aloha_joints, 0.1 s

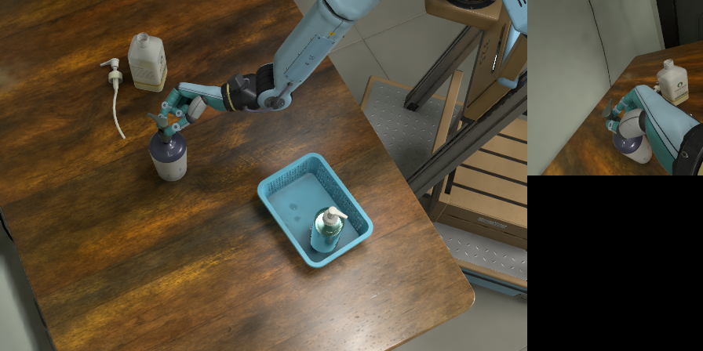R joints -63 46 -12 108 -141 44 -115, 732 489 199, 42 81 -42, 89 -46 0, 0, tips 16 37 124, 16 57 125, 7 45 64, -10 42 57, -22 42 52. Torso joints 624. Camera 350 1121 1591, 10 -39 -91, -95 -32 3
[-1.092, 0.808, -0.210, 1.887, -2.467, 0.771, -2.005, 0.00, 0.016, 0.037, 0.124, 0.016, 0.057, 0.125, 0.007, 0.045, 0.064, -0.010, 0.042, 0.057, -0.022, 0.042, 0.052, 0.624]

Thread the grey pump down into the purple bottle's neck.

[-1.090, 0.835, -0.204, 1.882, -2.474, 0.788, -1.989, 0.00, 0.017, 0.044, 0.122, 0.017, 0.050, 0.123, 0.007, 0.045, 0.064, -0.010, 0.042, 0.057, -0.021, 0.041, 0.052, 0.624]
